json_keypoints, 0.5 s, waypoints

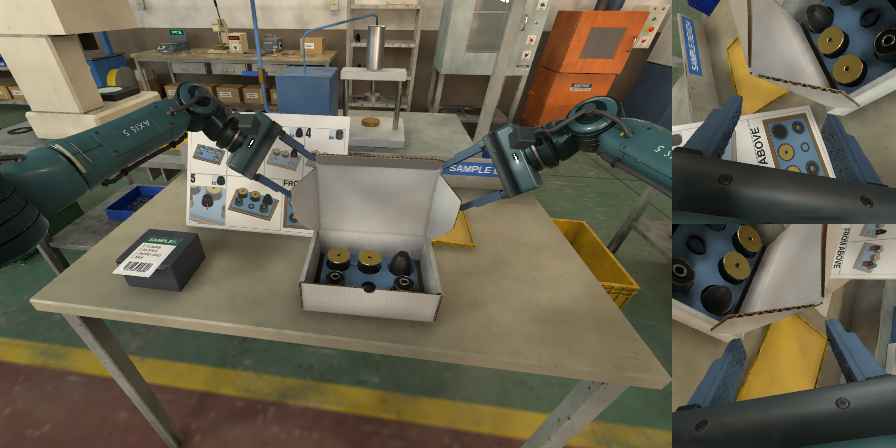R 650 -153 214, 26 72 -65, 57 43 70, 74. L 654 154 216, 24 -72 -65, -55 44 -71, 74. Base. Head 7 36. Camera 117 11 488, 81 10 -58, 12 -99 0
{"right": {"points": [618.4, -239.2, 291.3, 623.3, -173.1, 180.8, 676.6, -133.1, 247.0]}, "left": {"points": [624.7, 241.2, 293.9, 628.1, 175.1, 183.3, 679.8, 133.5, 249.6]}, "base": [0.0, 0.0, 0.000], "head": [0.122, 0.621]}

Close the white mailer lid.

{"right": {"points": [615.6, -217.6, 290.7, 621.0, -151.6, 180.2, 674.3, -111.8, 246.5]}, "left": {"points": [623.7, 223.9, 291.9, 627.0, 157.8, 181.3, 678.9, 116.2, 247.6]}, "base": [0.0, 0.1, 0.000]}
